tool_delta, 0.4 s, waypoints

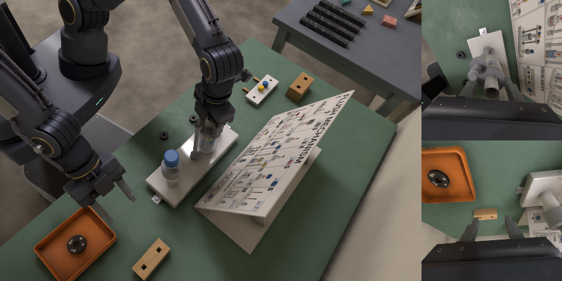R -138 644 192, 44 83 -35, 63 0 78, 55. L 65 619 415, 0 100 0, 53 0 -85, 56. Base. Camera 758, 9 86 51, 99 -11 0

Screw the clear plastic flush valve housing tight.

L501501501500501563515 B500500500
